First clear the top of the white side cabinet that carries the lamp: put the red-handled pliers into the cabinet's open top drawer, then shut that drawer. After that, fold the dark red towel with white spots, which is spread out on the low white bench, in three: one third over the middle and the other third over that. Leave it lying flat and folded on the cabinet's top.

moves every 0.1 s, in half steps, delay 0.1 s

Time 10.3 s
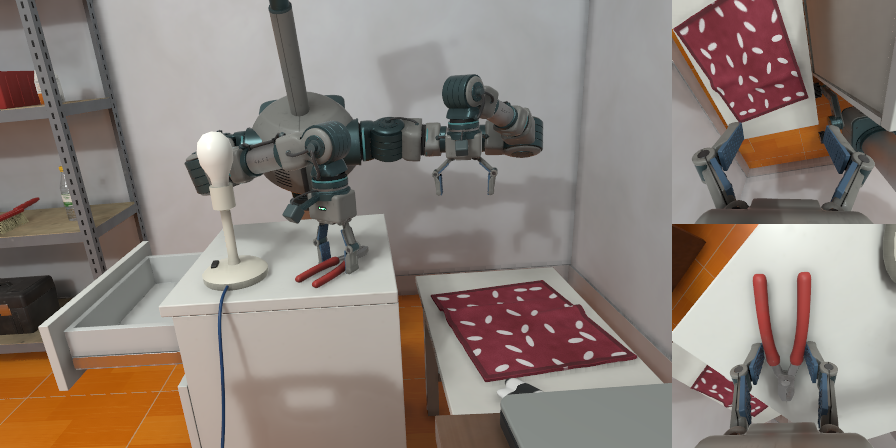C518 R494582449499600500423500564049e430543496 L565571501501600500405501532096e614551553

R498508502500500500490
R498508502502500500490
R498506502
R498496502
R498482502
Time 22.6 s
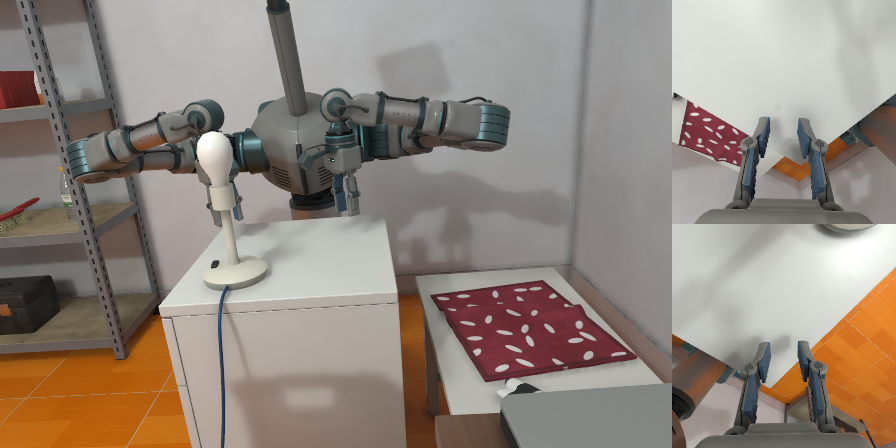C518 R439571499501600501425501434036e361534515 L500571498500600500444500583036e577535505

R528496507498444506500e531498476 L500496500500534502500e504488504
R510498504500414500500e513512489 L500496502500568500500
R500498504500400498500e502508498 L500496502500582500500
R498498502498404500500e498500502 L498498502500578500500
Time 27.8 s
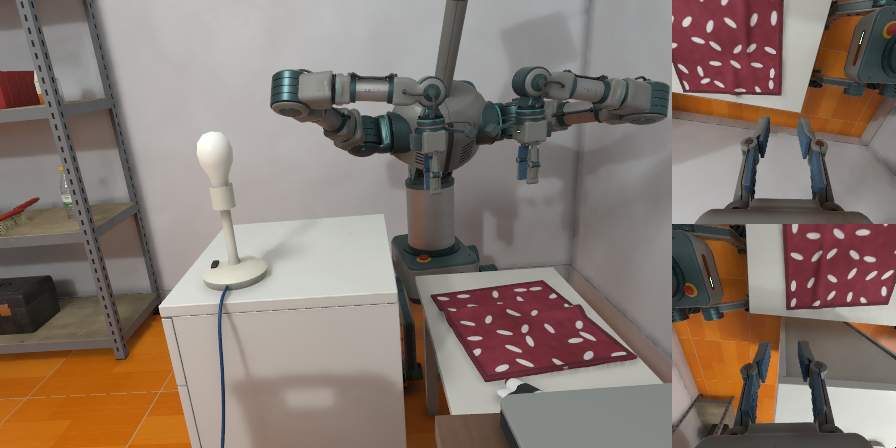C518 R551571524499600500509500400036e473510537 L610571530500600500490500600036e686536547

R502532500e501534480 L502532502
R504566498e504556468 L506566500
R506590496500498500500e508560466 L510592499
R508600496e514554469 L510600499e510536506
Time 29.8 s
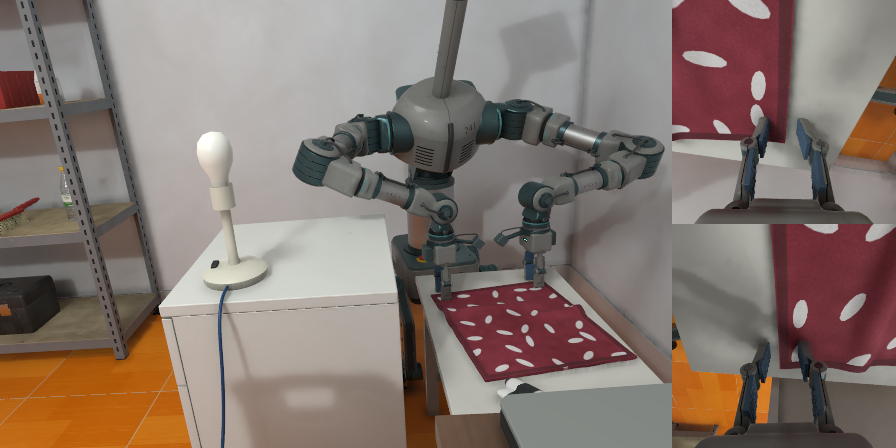C518 R556639520500600499511499401036e484549521 L616639527500600499489501599035e690571554

R500502492 L500504496502500500489
R500502494502500500482 L500504496502500500482
R498502496 L500504498
R498504496502500500490 L500506496504500500490
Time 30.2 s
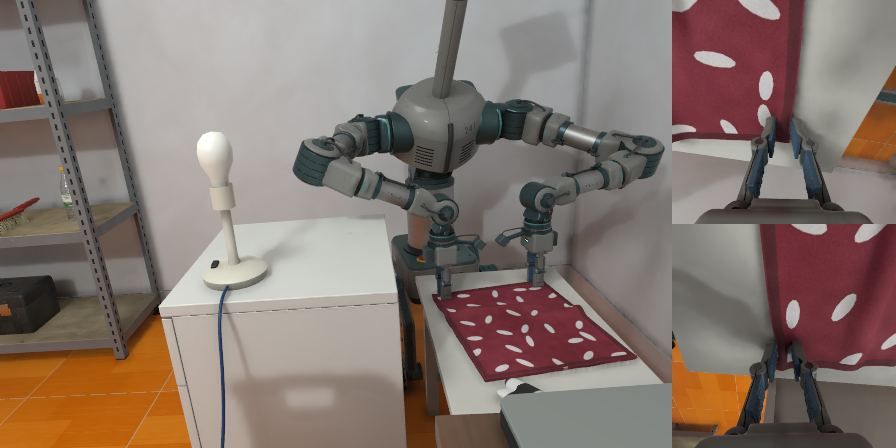C518 R556639519500600499511499401016e484549521 L616638526500600499489501599015e690571554

R498504494 L500506494
R498504496502500500494 L500506496502500500494
R498504496 L500506496
R498502498 L500506498
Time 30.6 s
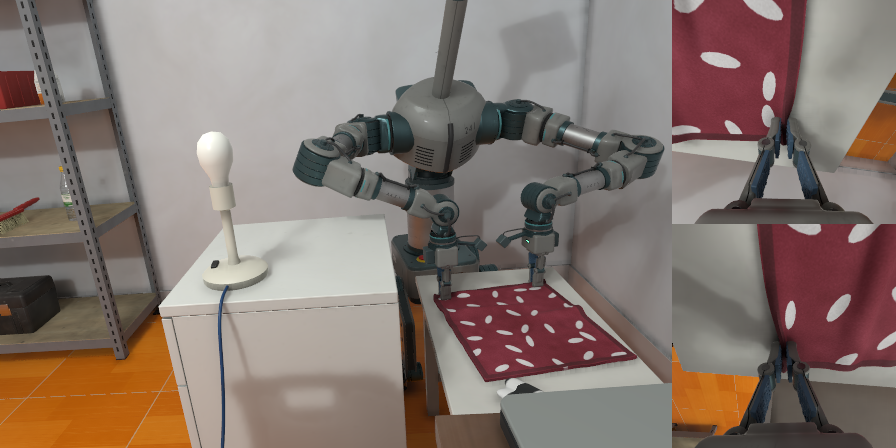C518 R556639518500600500511500401005e484549521 L616638525500600499489501599005e690571554

hold
R498498498 L500500498
R500480494500502500490 L500484496
R500464492 L500466492
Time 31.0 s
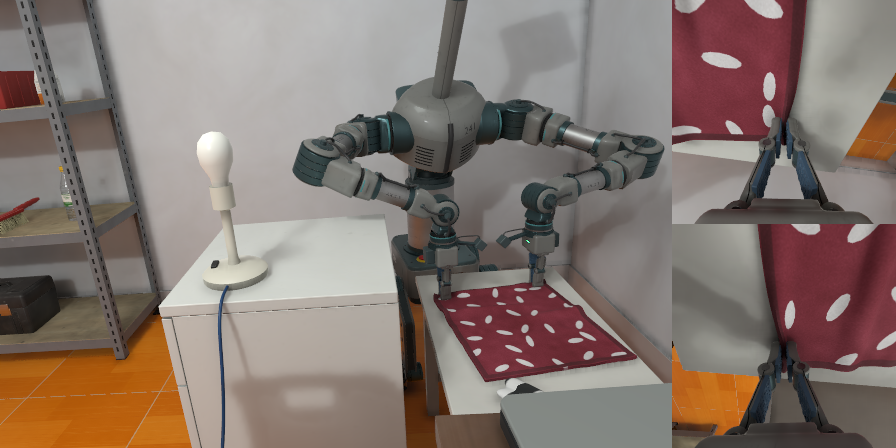C518 R556638517500600500511500401004e484549521 L616638524500600500489500599005e690570554

R500468496 L500468496
hold
hold
L500498500
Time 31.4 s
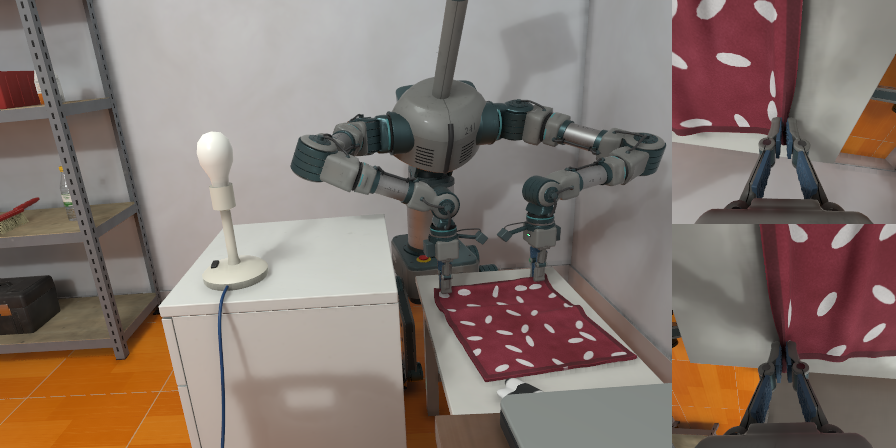C518 R556634516500600500510500401004e483546521 L616634524500600500489500599005e690569553

hold
hold
R497500526e504498498 L497500526
R495502554 L495502552
R495502566 L495502566e507506510
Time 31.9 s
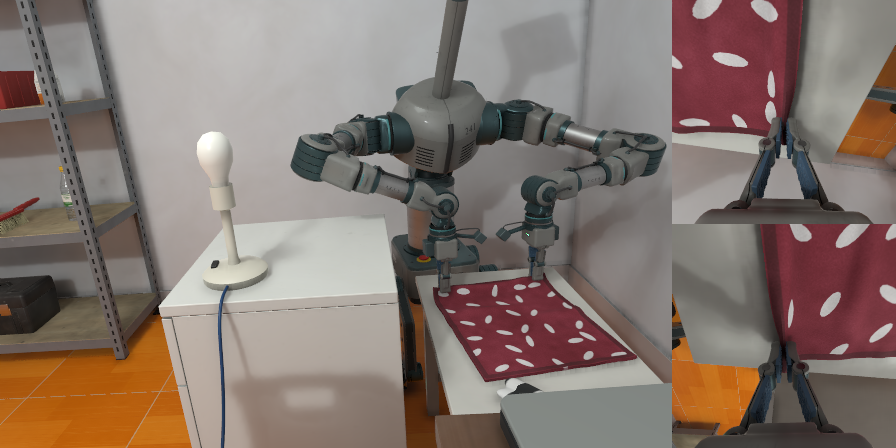C518 R556634522500600499510499401004e483546521 L615634529500600500489500599005e691570554

R495500564502500500500 L493500564
R496492548506500502500 L494492546504500500500
R497480522508500502500 L499480522510500501500
R503462484514500501500 L503460484514500501500
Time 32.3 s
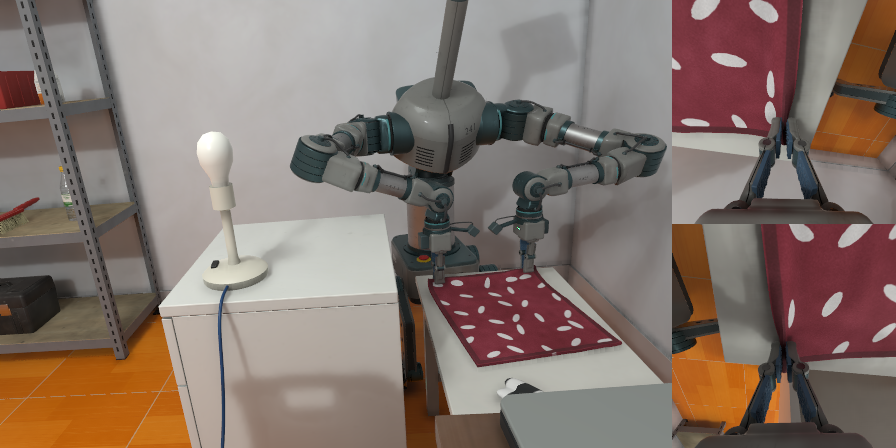C518 R555633531499600502510502401004e483546521 L615633538499600502489498599005e692569556

R504446452518500501500 L506446452518500501500
R505444434520500503500 L507444432520500503500
R508452428518500503500 L508450426518500503500
R508468422516500503500e529498489 L508466420518500501500
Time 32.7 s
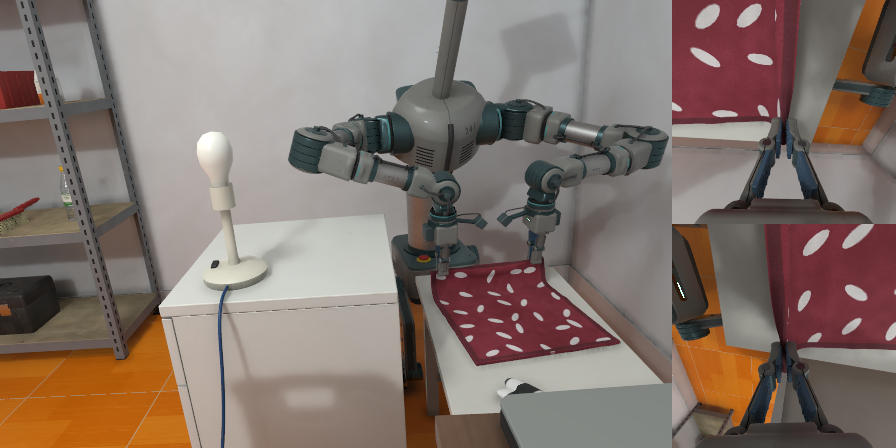C518 R556622518498599516510516402004e483541522 L616622525498599516489484598005e690563551

R508482418516500503500e537506486 L508480416516500501500
R506498414516500501500e543520484 L510498416516500501500
R506514418516500501500 L510514418516500501500
R506528426516500503500 L510530426516500501500
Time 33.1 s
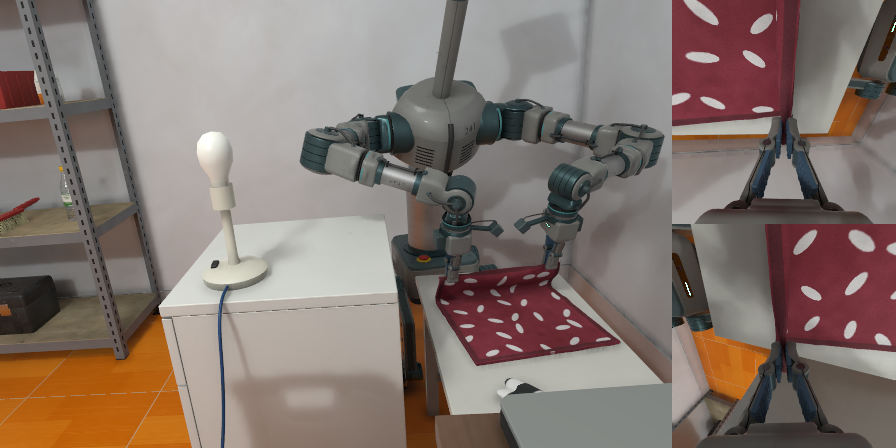C518 R559622498497595531510531406004e491544519 L618622505496595531490469594004e681563544

R505542438514500503500 L509540436514500501500
R504548454512500503500 L506546452512500501500
R502548470510500503510 L504548470510500501505
R501542482508500502503 L503544482508500500500e455520482
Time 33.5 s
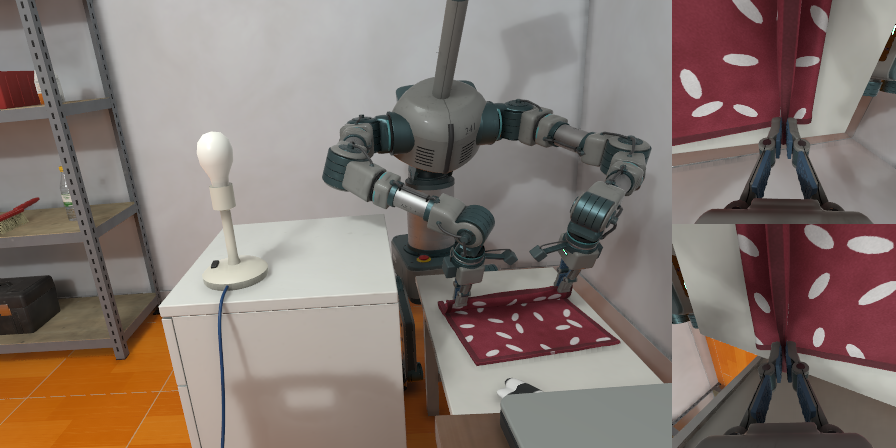C518 R560632488496591541510541409013e503555516 L619632495494591541490458590009e670568538

R499534488506500502510 L503534490506500498512
R500516492 L502514492502500498500
R500498492500498500523 L502500492500500500513
R501488490 L501490488
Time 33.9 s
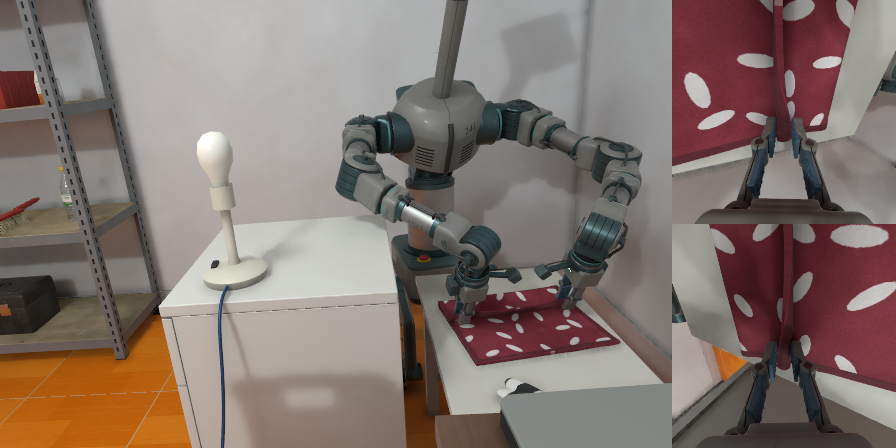C518 R560635485495590543510544411028e508559516 L620635492494590544490456589026e665569536

R501486484498500500503 L501486482498502498505
R502476464492500500500 L504476462492500498500
R505466444484500499500e538486496 L505466444484500497500
R507468442474500499500e522476497 L505466440474500497500
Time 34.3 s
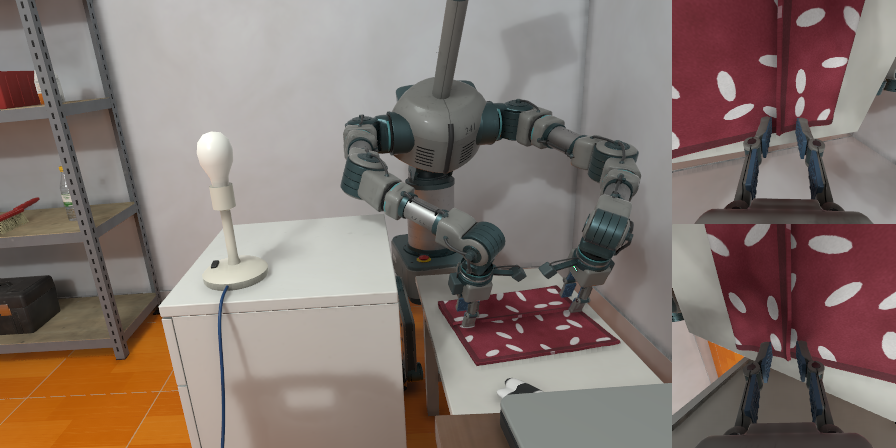C518 R561630477496592538510538408031e512556516 L621630484495592538490461592031e661566534

R507474448466500496504e500476498 L503474444466500496503
R505478450462500496500 L503478444462500496500
R505478450462500496500 L503478446462500496500
R504480456466500496500 L504480454466500496500
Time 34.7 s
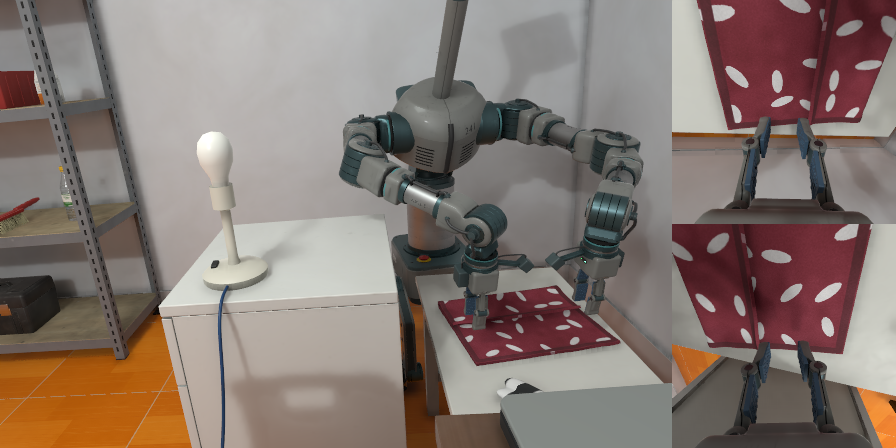C518 R562626465498599513511513401035e510550515 L621626471498599513489486598034e663562534

R504482466472500497500 L504484462472500497500
R501488482484500497500 L501488480482500497500
L500494496
hold
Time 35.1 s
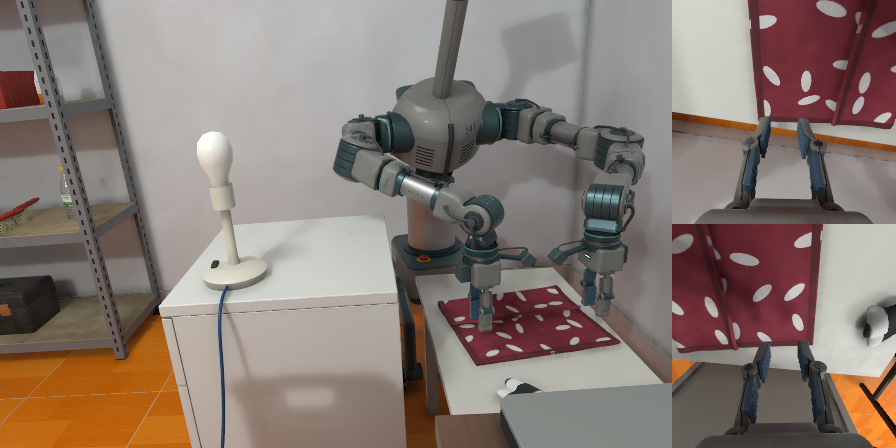C518 R563624460500600500511500401035e507548516 L622624466500600500489500599034e665561534

R500496504
hold
hold
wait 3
R501514480 L505514484
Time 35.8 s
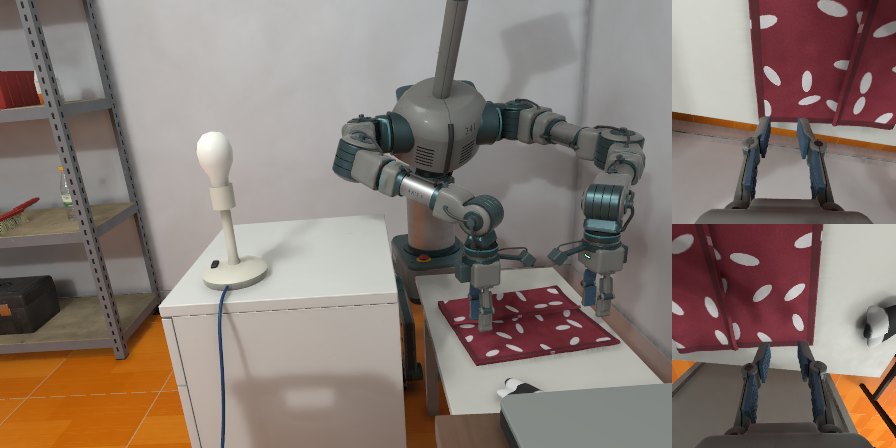C518 R563624461500600500511500401035e507548516 L622624466500600500489500599034e665561534

R504534458 L508534466
R506546454 L508544464
R506544462 L508542470
R503538478 L505538484
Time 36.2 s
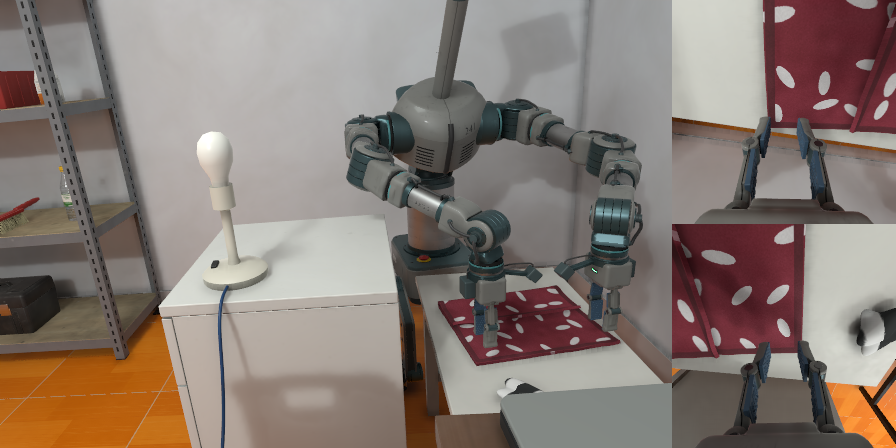C518 R564633451500600501511501401035e520557516 L624633458500600501489499599034e655565532

R500536494 L502534496
R498526504 L500524504
R497512510498500502493 L498512508498500500494
R497510512 L497510510e492506498
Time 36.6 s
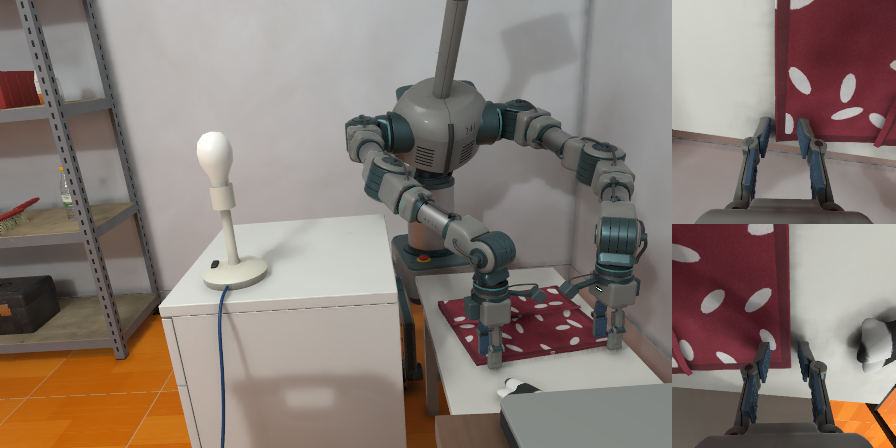C518 R564638450500600500511500401035e524562517 L624638458500600500489500599034e653568532

R497508512500500500484 L497510510500498500485e494504498
R497508510 L498510508
R498508508498500500490 L498510508500500500490
R497508510e496500500 L499510510500500500490
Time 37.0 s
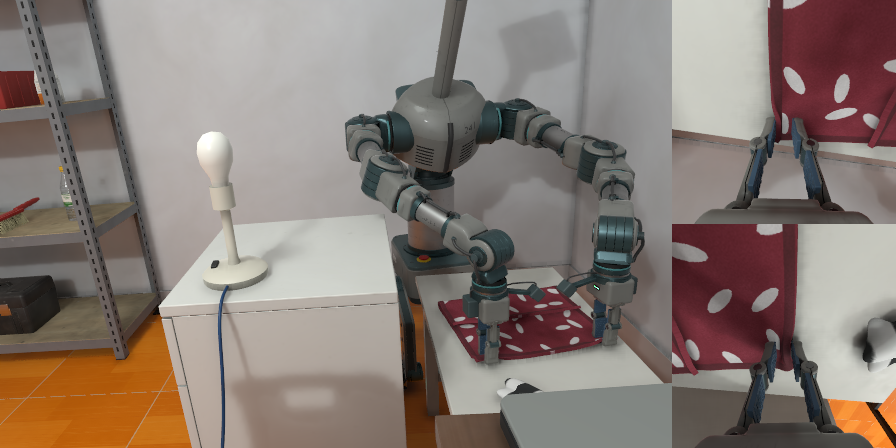C518 R564638452499600500511500401013e521561516 L624638459500600501488499599014e655567532

R498508508498500500493 L500510508498500500493
R498508508 L498510508
R498508506 L498510506
R498508506
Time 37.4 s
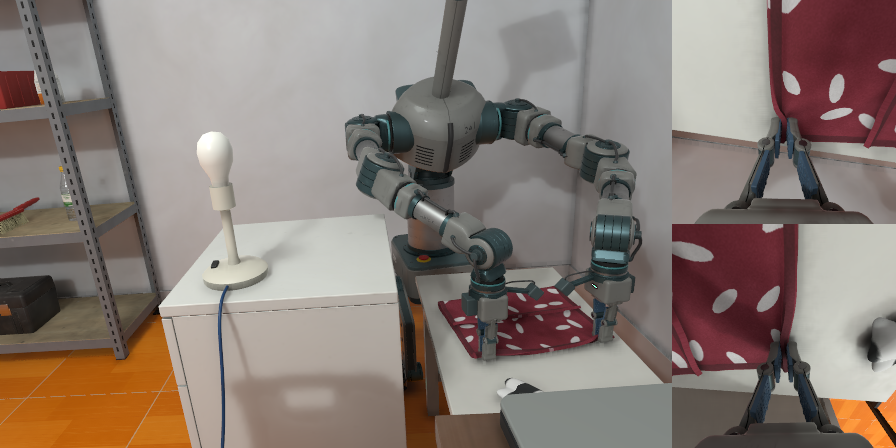C518 R564638453500600499511500401006e520559516 L623638460500600500488500599006e657567533

L500510506500500500495
hold
hold
hold
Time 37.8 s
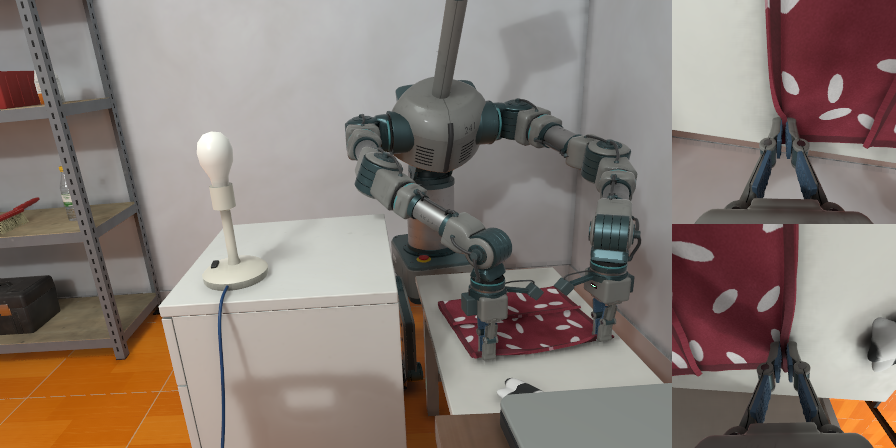C518 R564638453500600499511499401006e519559516 L623638461500600499488501599003e657567533

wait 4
R498508506
hold
hold
R498508506502500500500
hold
hold
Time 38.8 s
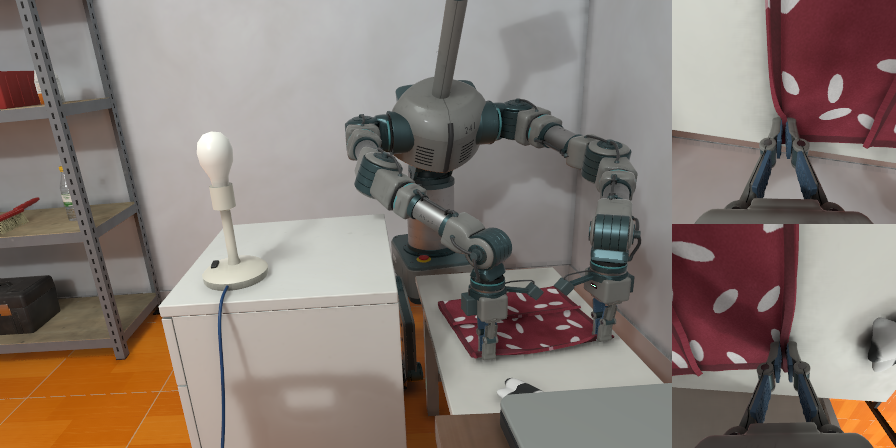C518 R564638453500600500511500401006e519559516 L623638461500600499488501599003e657567533

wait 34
R498504506 L500506504
R498486508 L500488506
R497470510 L499470510
R498470508500500500490 L498472508
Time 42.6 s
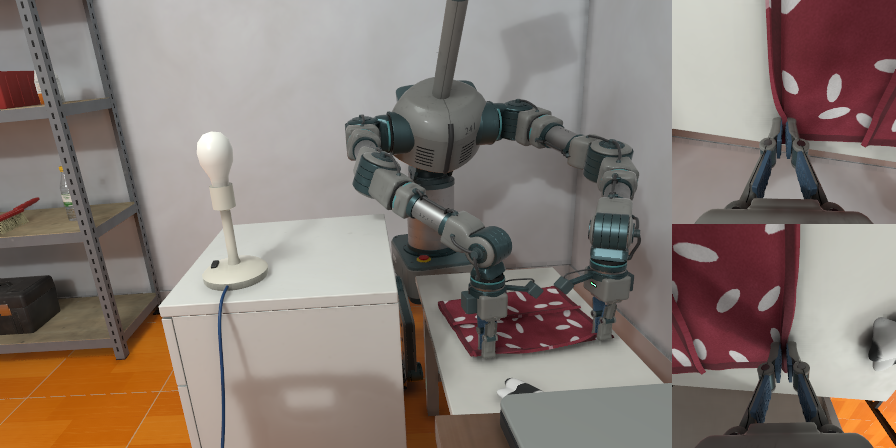C518 R564635454500600500511500401005e517557516 L623634462500600499488501599003e660566533

L498484506
R498498506
hold
hold
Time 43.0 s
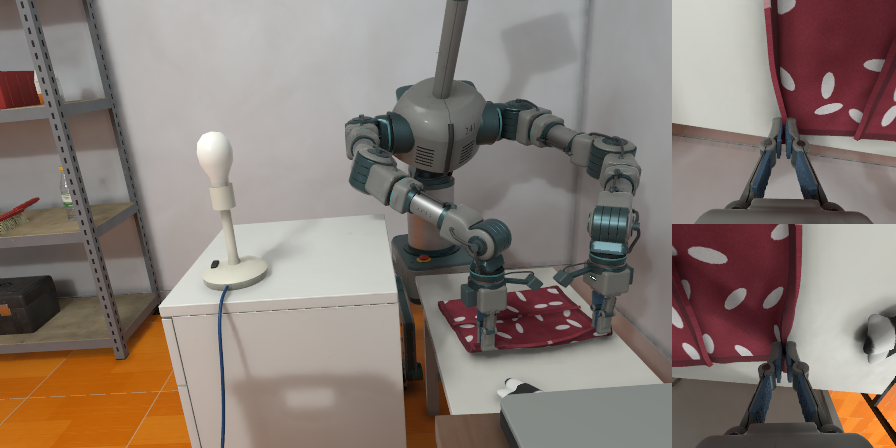C518 R564634454499600500511500401004e516556515 L623634462500600500488500599003e660565533

hold
hold
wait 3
L500500504
hold
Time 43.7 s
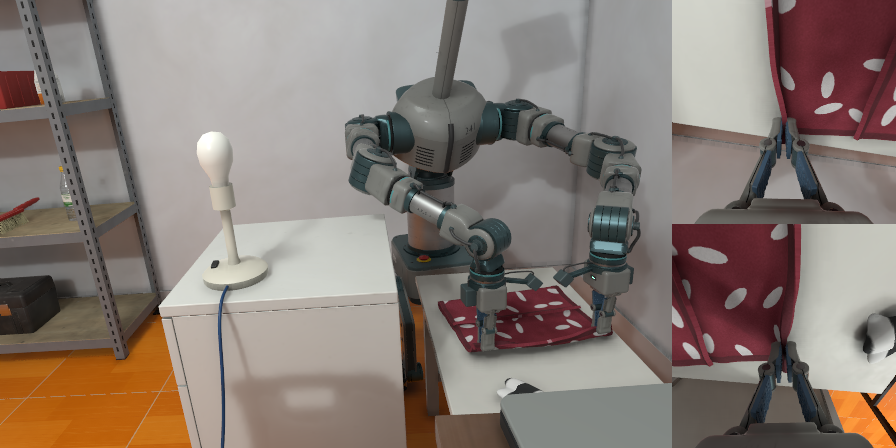C518 R564634454500600500511500401004e516556515 L623634462500600500488500599003e660565533

hold
hold
R497474516492500498500 L499474516494500500500
R496450532484500497500e444452499 L496450532486500497500
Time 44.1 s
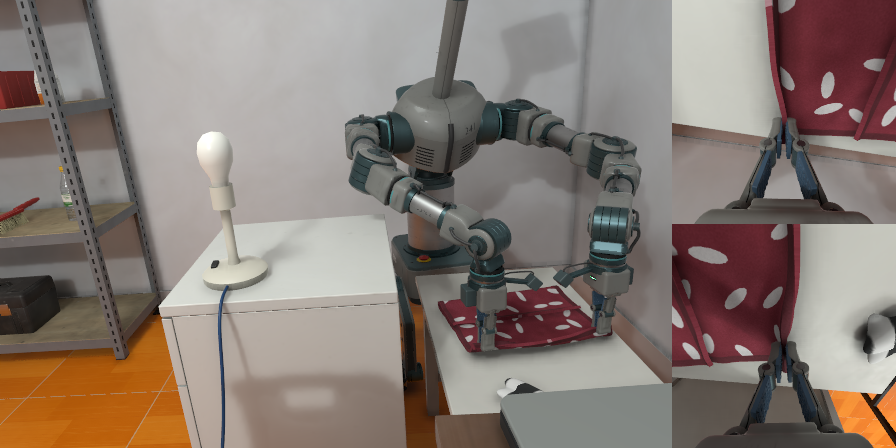C518 R563631456500600496511496401004e512554515 L623631464500600496488504599003e663564534

R494432548482500497500 L494436548482500497500
R493434562484500497500 L491440560484500499500e561472527
R492448572486500497500 L491450568486500499500
R492458580486500499500 L490460576486500499500
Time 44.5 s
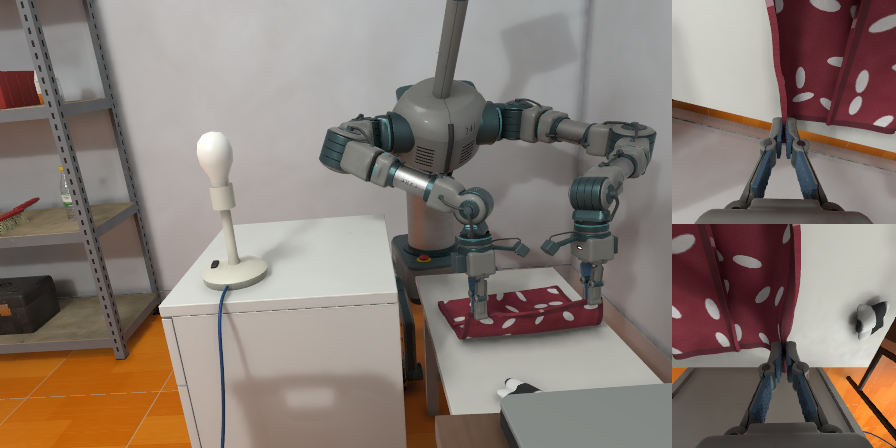C518 R562620468502599484511484402004e497539518 L622620475502599484488516598003e678558541

R492470584486500499500e459464516 L490472582486500499500
R490484588486500497500e467472514 L488486585488500499500
R489502590488500497500e473488511 L488502587488500497500
R490516588488500499500e478500507 L488516585488500497500
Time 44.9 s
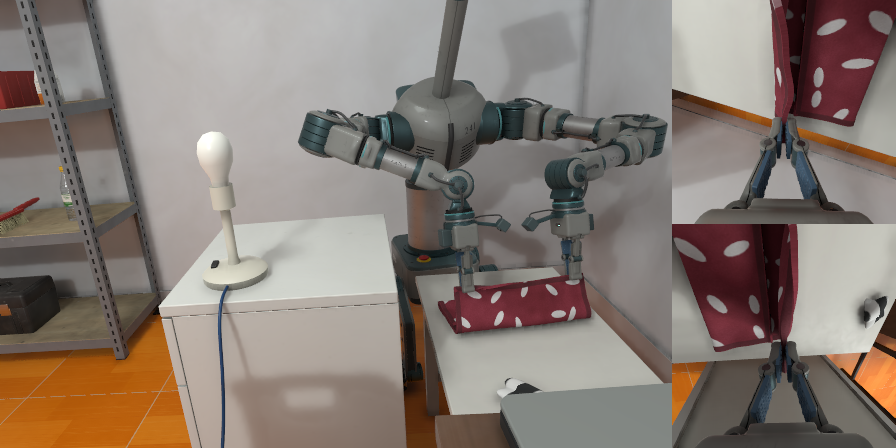C518 R560618489503596472511472405004e488532521 L620618495503596472489528595003e687557548

R492528578486500499500e488510501 L490528578486500499500
R492538572486500497500 L490538570486500499500
R493544556488500497500 L493542554488500497500
R496546540488500499500 L494544538488500497500
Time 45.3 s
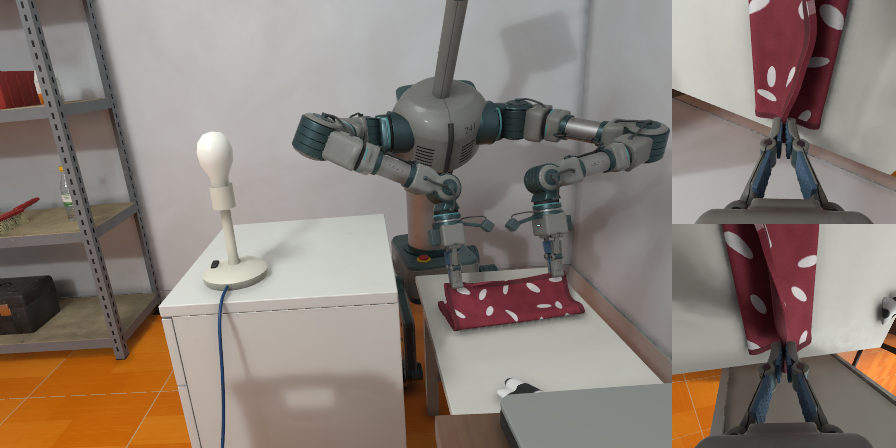C518 R558626502504593463510462408004e486536521 L618627508504593463489537592003e691562553

R497546526488500499500 L495546528488500499500
R497546520490500497510 L495544520490500499510
R497528516494500498509 L497526516492500500500
R499506514496500500522 L497504512496502500523
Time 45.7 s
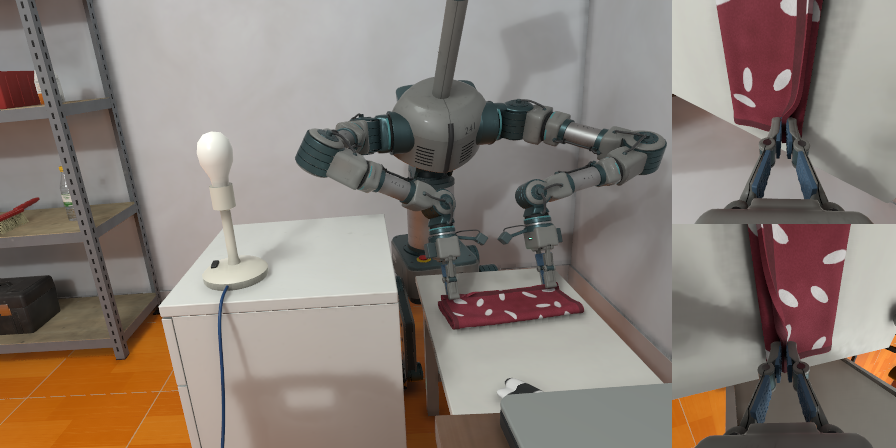C518 R558634506505590457510457410014e487545520 L617635512505590457489544589016e691569554

R499492512e506496498 L499492512
R497490514500500500512 L499490514500500500508
R497480526 L497482526
R494472534504502500500 L494472534504498500500e500488496
